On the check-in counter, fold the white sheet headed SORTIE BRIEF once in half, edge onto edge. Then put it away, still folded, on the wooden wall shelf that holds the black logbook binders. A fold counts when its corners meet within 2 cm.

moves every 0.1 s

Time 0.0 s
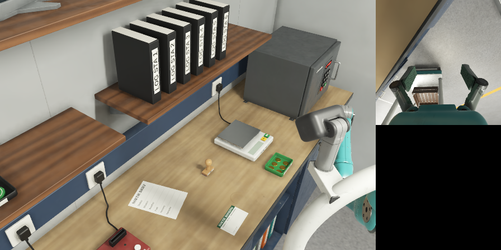C537 R678791585500600500599500514096

R500499499
R500496500501501500500
R500491501503503500500
R500484502506505500500
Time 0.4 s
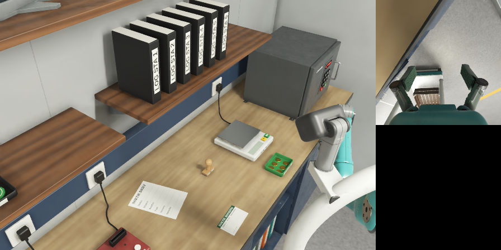C537 R678788585500600503599500511096

R500476504508508499500
R500469505510511499500
R499464505512512500500
R499463503513512501500
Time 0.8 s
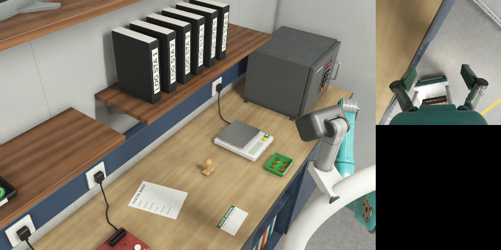C537 R677774588502598520600499494096

R499462501514512501500
R498461499514512502500
R497461498514512503500
R495462497513511503500
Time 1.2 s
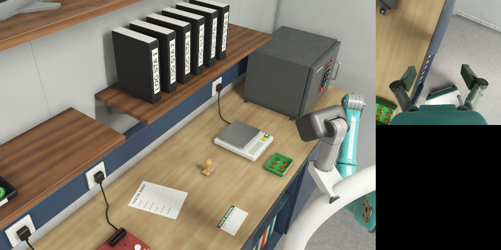C537 R676758587505592539597505476096

R493464496512510503500
R484471499510508504500
R473479504508505505500
R462486508505503504500
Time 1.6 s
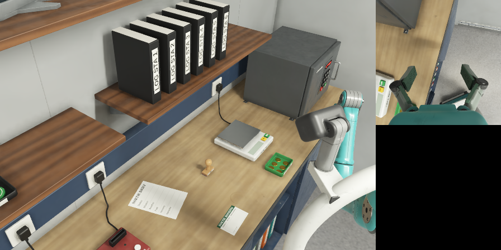C537 R667746588504586551593515467096

R454493511502501504500
R449496513501500504500
R448497512501500504500
R448497509501499504500
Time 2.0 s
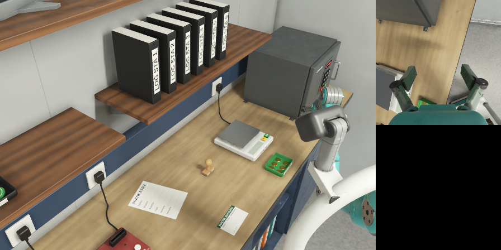C537 R645745594499585552592521467096

R447496507501499505500
R447497506501499505500
R447497504501499504500
R447496502501499504500
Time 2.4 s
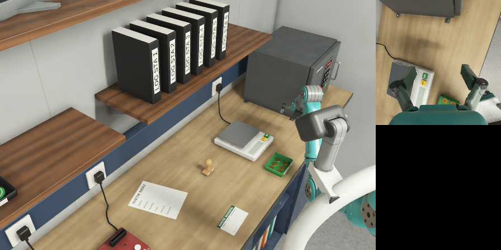C537 R621744597493584553591527468096

R447496501500500505500
R447497499500500505500
R447497497501499504500
R447497495500499504500
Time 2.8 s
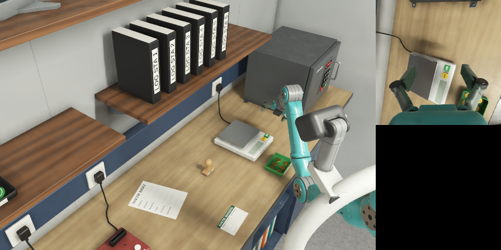C537 R597743596488584553589533468096

R447497494500499505500
R448497492500499505500
R448497490499499504500
R448498488499499504500
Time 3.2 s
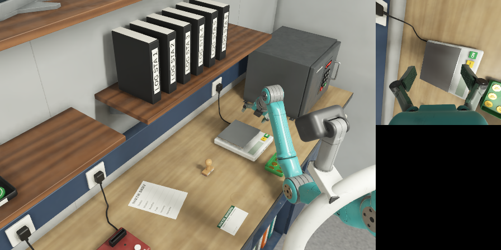C537 R573743593482584552587538469096

R449499486498499504500
R450501483497498503500
R451502481496498503500
R452502479496498503500
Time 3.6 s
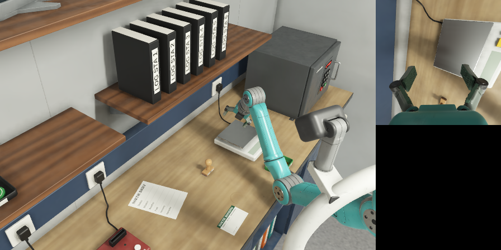C537 R551744585477585547586540469096

R452502477496498503500
R452501476496498502500
R453501475496498502500
R455502473496499502500
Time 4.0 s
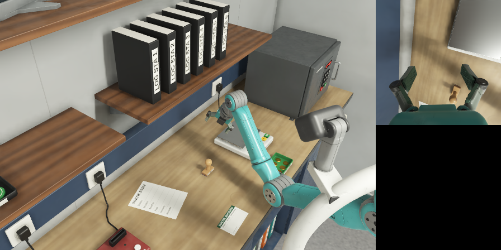C537 R529745574474587541586541468096

R456503471496499502500
R456502470496498502500
R457501469496498501500
R458501467496498501500
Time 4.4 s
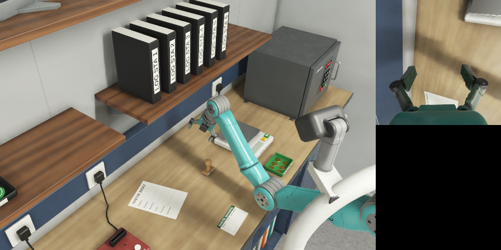C537 R509747561471589535586540467096

R459502466495499501500
R460502465495499501500
R461501463496498501500
R463502462496498500500
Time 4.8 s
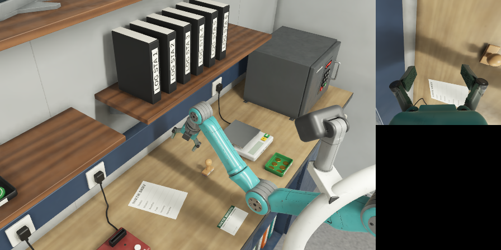C537 R493748547470591529586539466096

R465504461496499500500
R467508461495499498500
R470513460494498496500
R473517460493497495500
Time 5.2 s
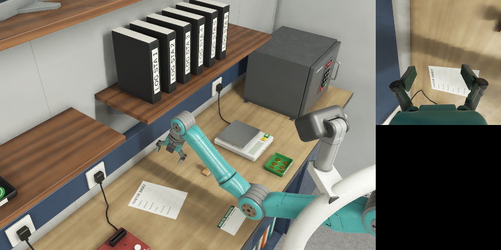C537 R476754528474594520588532465096

R476521459492497494500
R479522458493498492500
R481521456493498492500
R484519457494498492500
